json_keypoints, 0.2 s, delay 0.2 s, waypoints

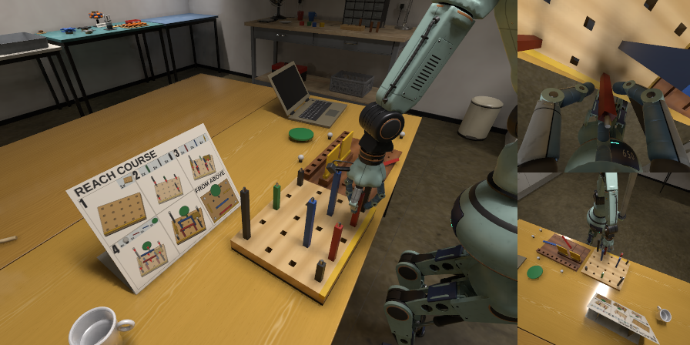R 292 210 845, 1 -1 -100, -4 -100 1, 32, tips 0 -24 146, 21 12 146, -21 12 146. Base. Camera 182 848 1373, 47 -67 -58, -82 -57 -1
{"arm": {"points": [290.3, 210.6, 965.0, 293.1, 235.9, 844.8, 290.9, 183.6, 845.2], "thumb": [0.0, -24.2, 146.0], "index": [20.9, 11.7, 146.2], "middle": [-21.3, 11.7, 146.4]}, "base": [0.0, 0.0, 0.000]}

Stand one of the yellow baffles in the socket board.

{"arm": {"points": [296.1, 202.5, 1055.0, 298.8, 227.4, 934.8, 296.6, 175.7, 935.2], "thumb": [0.0, -22.9, 146.0], "index": [20.8, 11.2, 146.2], "middle": [-22.0, 11.9, 146.3]}, "base": [0.3, -0.5, 0.000]}
